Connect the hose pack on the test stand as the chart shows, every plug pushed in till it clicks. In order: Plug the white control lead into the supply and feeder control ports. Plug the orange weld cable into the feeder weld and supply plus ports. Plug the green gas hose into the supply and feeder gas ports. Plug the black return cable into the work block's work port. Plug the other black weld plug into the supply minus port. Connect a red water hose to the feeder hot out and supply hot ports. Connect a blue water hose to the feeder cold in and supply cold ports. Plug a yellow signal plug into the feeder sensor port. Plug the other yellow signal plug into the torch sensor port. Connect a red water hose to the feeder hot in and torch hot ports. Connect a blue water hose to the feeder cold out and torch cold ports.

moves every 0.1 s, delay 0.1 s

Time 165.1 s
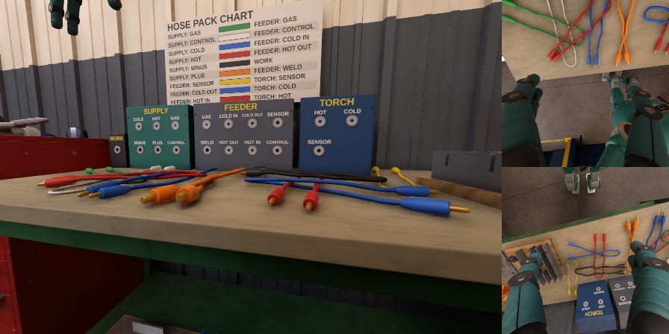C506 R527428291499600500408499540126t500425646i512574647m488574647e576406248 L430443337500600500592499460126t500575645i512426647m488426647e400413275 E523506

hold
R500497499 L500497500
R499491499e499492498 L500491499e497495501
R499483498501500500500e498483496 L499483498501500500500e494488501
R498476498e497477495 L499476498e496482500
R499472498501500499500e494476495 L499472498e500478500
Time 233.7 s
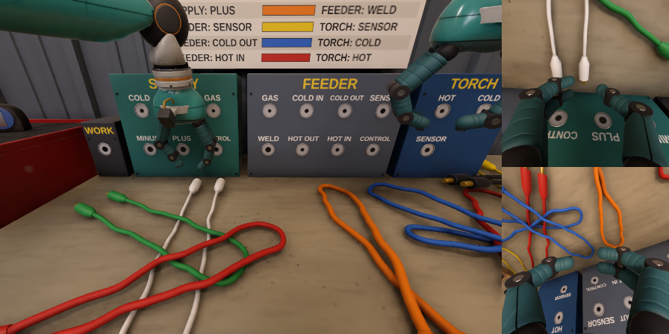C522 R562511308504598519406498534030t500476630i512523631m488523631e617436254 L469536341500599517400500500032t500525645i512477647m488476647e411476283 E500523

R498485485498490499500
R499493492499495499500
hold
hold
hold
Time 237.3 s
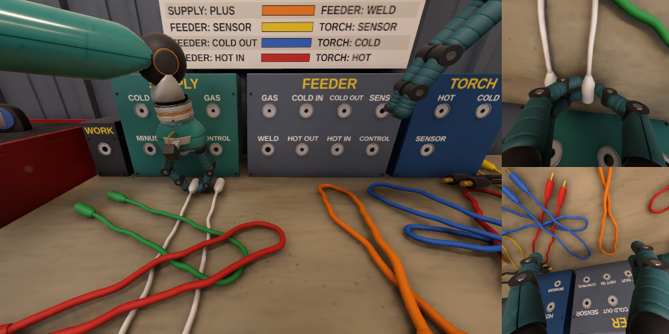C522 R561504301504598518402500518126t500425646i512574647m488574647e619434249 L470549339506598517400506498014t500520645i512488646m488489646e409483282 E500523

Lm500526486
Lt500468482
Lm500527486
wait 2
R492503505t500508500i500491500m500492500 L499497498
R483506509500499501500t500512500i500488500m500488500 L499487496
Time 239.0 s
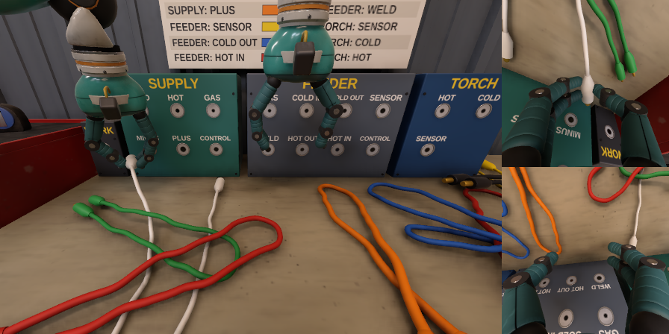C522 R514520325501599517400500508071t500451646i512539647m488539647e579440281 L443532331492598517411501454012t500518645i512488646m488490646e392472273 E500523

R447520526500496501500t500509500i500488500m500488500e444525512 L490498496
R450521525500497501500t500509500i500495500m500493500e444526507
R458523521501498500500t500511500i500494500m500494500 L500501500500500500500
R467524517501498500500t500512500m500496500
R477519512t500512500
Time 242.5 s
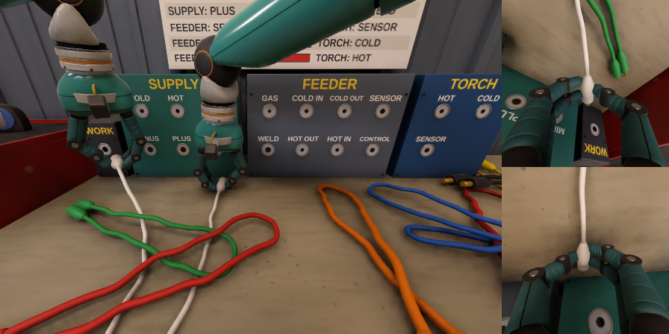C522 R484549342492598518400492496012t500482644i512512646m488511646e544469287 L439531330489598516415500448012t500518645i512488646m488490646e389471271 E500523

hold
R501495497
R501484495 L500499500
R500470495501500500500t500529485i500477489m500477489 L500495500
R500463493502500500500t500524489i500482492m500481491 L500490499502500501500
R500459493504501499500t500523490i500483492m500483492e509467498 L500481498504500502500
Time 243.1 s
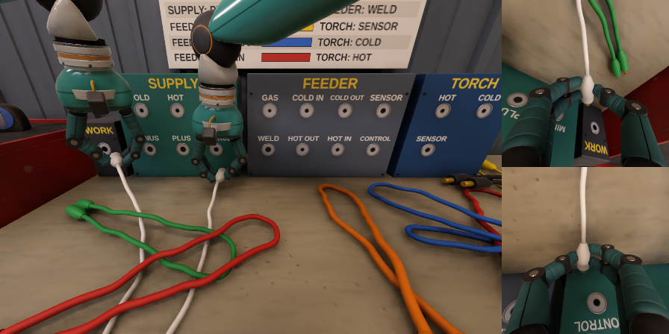C522 R484540340492598519400492496012t500482644i512512646m488511646e547464287 L439530330489598517415500448012t500518645i512488646m488490646e389471271 E500523

R501458493506501499500e508465497 L501472498505500503500
R501457493507500499500e509466495 L502464498506500504500
R501456494508500499500e507467493 L502460498507500504500
R500457494508501499500e507468491 L502461497507500504500
R500456494509501499500e505469491 L501461498506500505500
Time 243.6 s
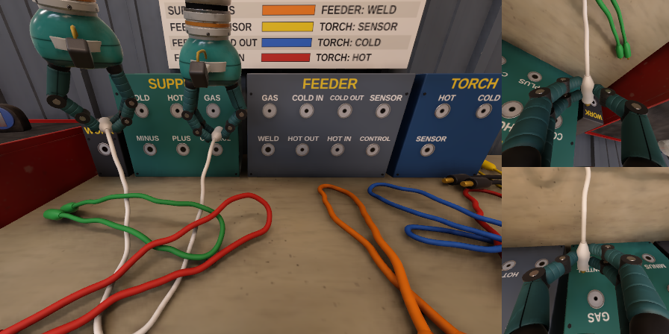C522 R484516336494595532400495496013t500482645i512512646m488511646e552446285 L440512329483595528415500448012t500518645i512488646m488490646e388463270 E500523

R500457494509500498500e504471490 L501461498506500505500
R500456494508500498500e504472488 L502459498507500504500
R500456494508500499500e503472487 L501459497507500504500
R500456494508500499500 L501461497507500504500
R500458494508501499500 L502462498507500504500e505478498
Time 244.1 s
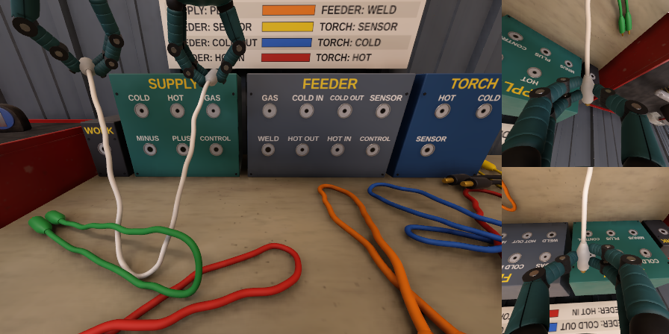C522 R484492333496588547400498495013t500482645i512512646m488511646e554430279 L440490328476588540415500448012t500518645i512488646m488490646e390453269 E500523

R500459495508501499500 L502463498507500504500e506472495
R500466495507500499500 L501470498505499504500e505476495
R500474496505500499500 L500477498504499503500e503482495
R500490499502500499500 L500490500e502491498
R500496501501500500500 L500496501
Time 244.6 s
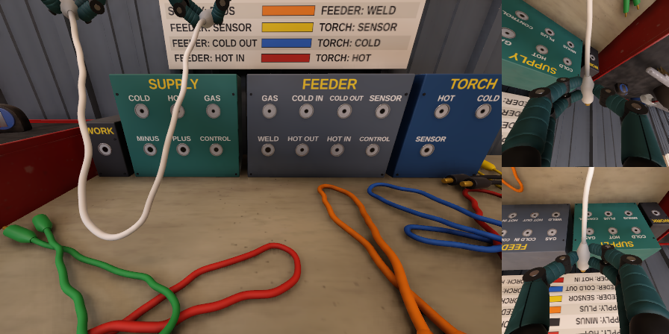C522 R484474331498582557400500496012t500482645i512512646m488511646e555419273 L441474327470582549415500447012t500518645i512488646m488490646e392441267 E500523

hold
hold
hold
hold
Lt500469484m500529483
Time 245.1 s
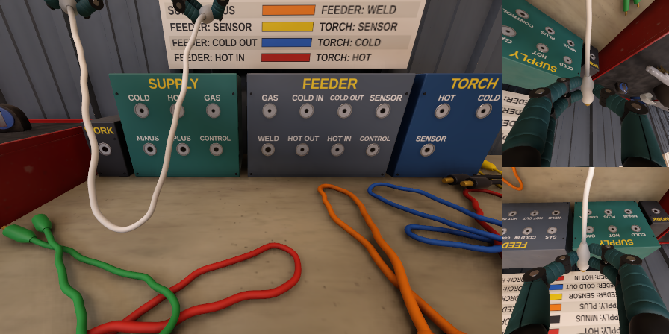C522 R484474331498582558400500496012t500482645i512512646m488511646e555419273 L441474327470582549415500447012t500518645i512488646m488490646e392440267 E500523

R500501500
hold
hold
hold
hold
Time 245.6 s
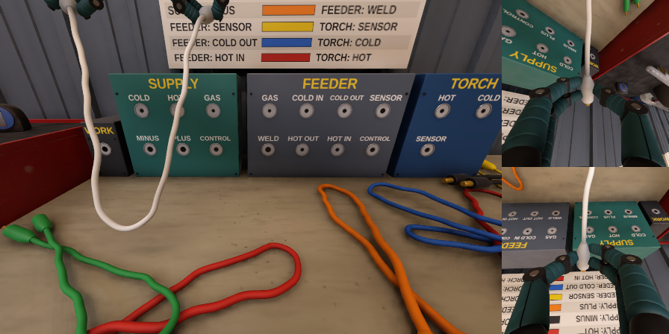C522 R484474331498582557400500496012t500482645i512512646m488511646e555419273 L441474327470582549415500447012t500518645i512488646m488490646e392440267 E500523

hold
hold
hold
R509502500499500500500 L504502501499503499500
R520505501497500500500 L508505502498505499500
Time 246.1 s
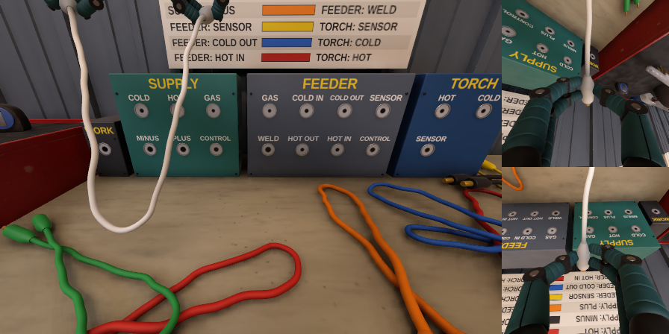C522 R485474331498582557400500496012t500482645i512512646m488511646e555419273 L441474327470582549415500448012t500518645i512488646m488490646e392440267 E500523

R533508502495499500500 L514508503496508498500
R542510502494499500500 L518509504494510497500
R548510502493499500500e540505498 L520511504494511497500
R550511502492500499500e540504494 L520512504494512497500
R551512503492500499500 L520512504493512497500
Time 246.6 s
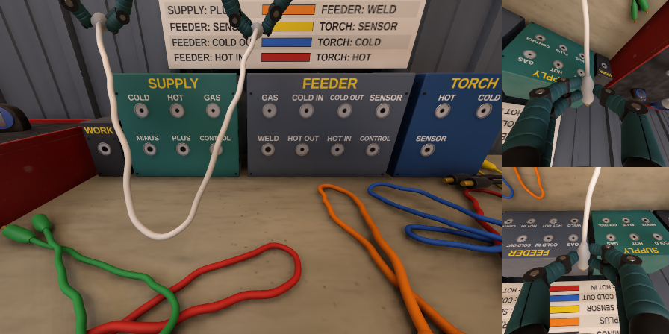C522 R505479332497587549400499495012t500482644i512512646m488510646e572421273 L450479329482587545407500463012t500518645i512488646m488490646e394442269 E500523

R551512503492499499500 L521512505493512498500
R551513503492499499500 L521513505493512498500
R551512502492500499500e534510490 L521513505493512498500
R550514502492500499500e531510489 L520514504493512499500
R549517502493499499500e529513490 L520517504493512499500
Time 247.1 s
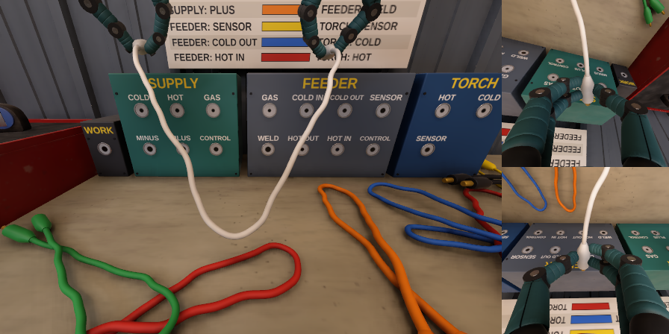C522 R533486332498593536400500494012t500482644i512512646m488510646e592426269 L461486331495593535401500485012t500518645i512488646m488490646e399446274 E500523

R547520503493499499500e526513490 L520520505493510499500
R546526502493500499500e523515492 L519526505493509500500
R542530502494500500500e520516494 L517530504495508500500
R538535502495500499500e517516495 L515535503495507500500
R532540502496500499500 L513540503496505500500
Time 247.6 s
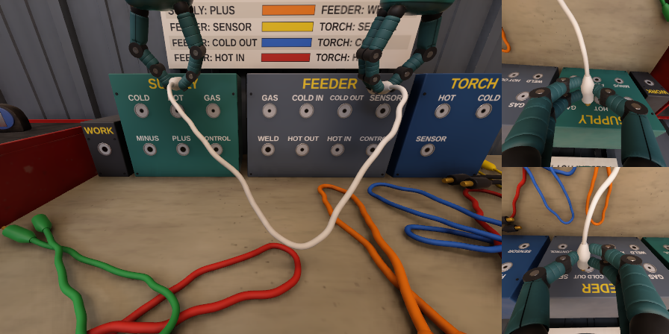C522 R557500333498597524400500493012t500482644i512512646m488510646e606434264 L471499333501597524400500502012t500518645i512488646m488490646e407453280 E500523

R528542502497500500500 L512542503497503500500
R524547501497500500500 L510546503498502500500
R521546502497500499500 L509546504498502500500e508521505
R517543507 L508543508
R512537513499500500500e495517510 L508537513499500500500
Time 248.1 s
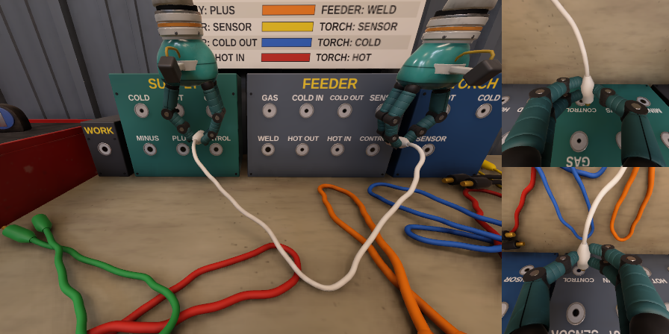C522 R571523334499598518400500493012t500482644i512512646m488510646e612445264 L477523335502598519400500507012t500518645i512488646m488490646e412464284 E500523

R505527516e491513512 L507526516499500500500
R500515516t500523489i500480491m500482491e490509512 L504515516
R499507509i500481491 L501508509
R499501503t500522490m500483492 L500501503
hold
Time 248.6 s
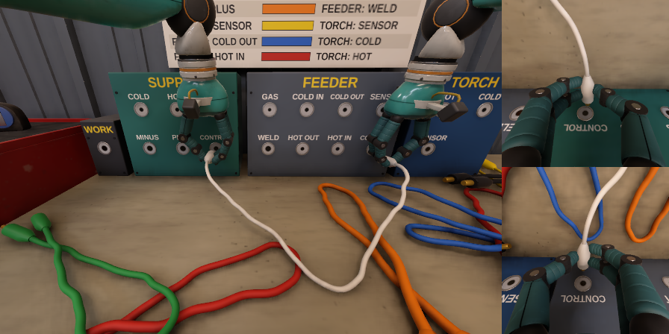C523 R573533340499599517400500493012t500482644i512512646m488510646e608451269 L480533341502598518400500507012t500518645i512488646m488490646e419471286 E500523

hold
hold
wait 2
R500499500
hold
hold
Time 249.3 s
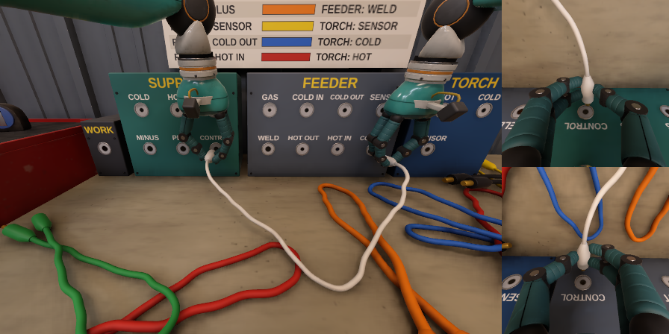C522 R573533341499598518400500493012t500482644i512512646m488510646e608451269 L480533341502598518400500507012t500518645i512488646m488490646e419471286 E500523

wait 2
R500498502502499500500 L502500506501501500500
R500496505505498501500 L503500511501502500500
R501495506507498501500 L503500511
R501497506506498501500 L501500508
R500498506504499500500 L500500506
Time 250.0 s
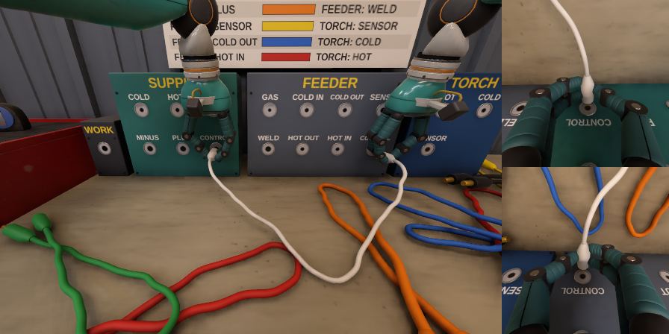C522 R573532342498597524400500491012t500482644i512512646m488510646e610451268 L481533345502598519400500509012t500518645i512488646m488490646e421471287 E500523

R500499507 L500500506m500530482
R500499507 L500500506
R500500506 L500500505
R500500505 L500500504
R500500505
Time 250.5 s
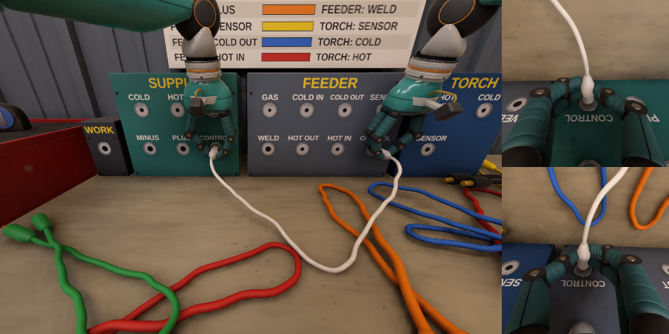C522 R573531346498596527400500490012t500482644i512512646m488510646e609451269 L481533348502598519400500509012t500518645i512488646m488490646e424472288 E500523

R500500504
Rt500525488i500479490m500481491 L500500502
Rt500528485i500476488m500479489
Rt500531483i500474486m500476488
R500500503
R500500505 L500500505
R500500508 L500500507
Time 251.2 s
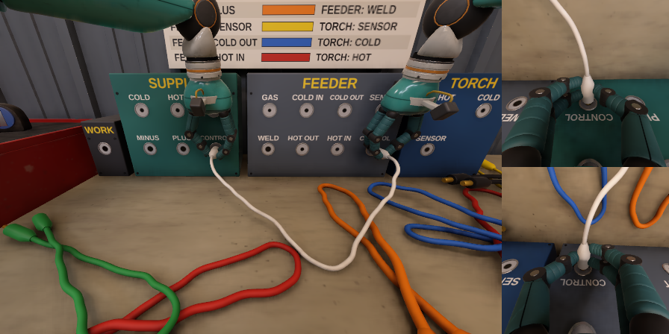C522 R573531347498596527400500490011t500483644i512512646m488510646e608452270 L481533348502598519400500509012t500518645i512488646m488490646e424472288 E500523

R500500509 L500500509
R500500510 L500500510
R500501512 L500500512501500500500
R500501513 L500501513
R500501511
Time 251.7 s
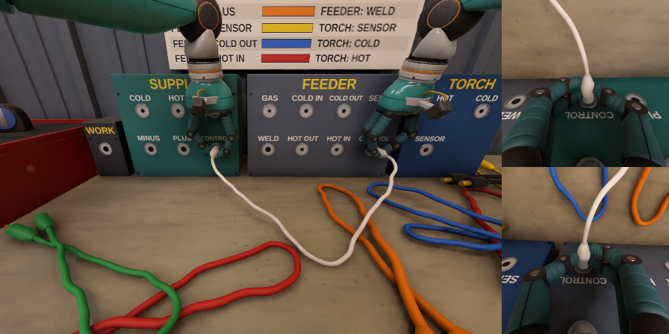C522 R573531349498596526400500490011t500483644i512512646m488510646e607453272 L481533351502598519400500509012t500518645i512488646m488490646e426472289 E500523

L500500509t500467482m500526487
hold
hold
R500500504 L500501504
R500500500t500524488i500480491m500481491 L500501500t500475487i500519491m500520490
Rt500508497i500493498m500493498 L500501500t500491497i500507498m500507498
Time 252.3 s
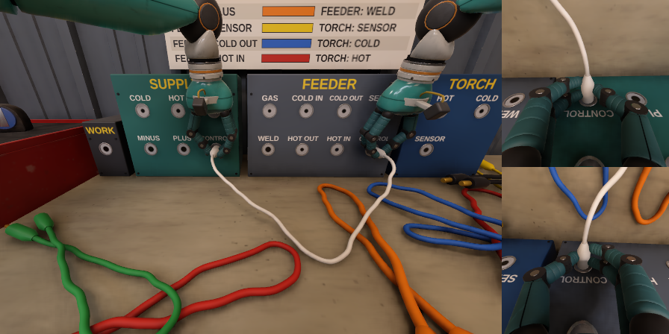C522 R573532350498596526400500490011t500483644i512512646m488510646e607453272 L481533351502598519400500509012t500518645i512488646m488490646e426472289 E500523

Rt500499500i500501500m500501500 L500501501t500501500i500499500m500499500
R500499502t500498500i500502500m500502500 L500500502t500502500i500498500m500498500
R500498501t500501500i500500499m500500499 L500498501t500499500i500500499m500500499
R500490499t500500499i500500499m500501500 L500490498t500500499i500499500m500499500
R501481494t500494500i500507500m500507500e504487493 L501481493500502500500t500505500i500492500m500492500
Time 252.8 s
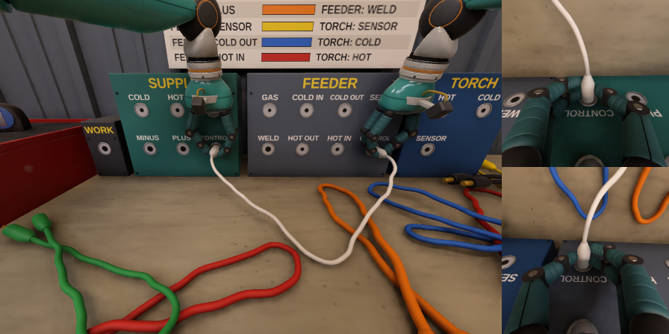C522 R573531349498596527400500490016t500480645i512515647m488512646e607453270 L481532350502598519400500509017t500521645i512486646m488488646e425472288 E500523

R505474484t500491500i500511500m500513500e510482486 L506478483500511500500t500511500i500487500m500486500
R512471475499499500500t500494501e518482478 L512482475500522500500t500507500m500487500
R521472465498499500500t500498501m500508500e527484468 L519491469500533500500t500502500e489493497
R529474457498499500500e531485459 L523499465499541501500t500499500
R532475452498498500500 L525502463499545501500
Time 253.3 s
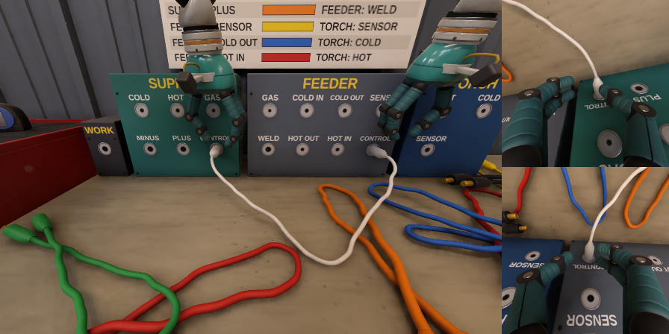C522 R578518339498596526401500489033t500474645i512524646m488524646e615445260 L486524340508598518408500538036t500528645i512474646m488475646e420467286 E500523

R533476450498498500500 L525503463499545500500
R533476451498498500500 L525502463499545500500
R533476451497498500500 L525503463499545501500
R532476452497498500500 L525504463500545501500
R531476453497498500500 L526503463500545500500
